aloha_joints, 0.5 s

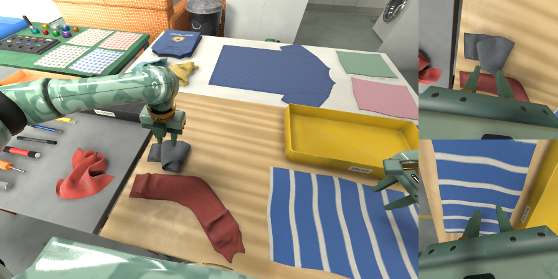R joints 73 82 -79 124 111 -99 -35, 353 -375 982, 0 0 -100, 95 31 0, 33. L joints 78 43 -84 108 111 -114 103, 441 202 962, 1 9 -100, 1 -100 -9, 34. Torso joints 376. Base. Head 10 52. Camera 127 13 1406, 61 11 -79, 17 -99 0
[1.363, 0.742, -1.470, 1.887, 1.937, -1.986, 1.806, 0.31, 1.269, 1.423, -1.380, 2.161, 1.941, -1.729, -0.613, 0.30, 0.376, 0.000, 0.000, 0.000, 0.173, 0.907]

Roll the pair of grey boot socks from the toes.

[1.393, 0.641, -1.554, 1.831, 1.945, -2.059, 1.906, 0.58, 1.269, 1.424, -1.380, 2.161, 1.941, -1.728, -0.614, 0.30, 0.376, 0.000, 0.000, 0.000, 0.173, 0.907]
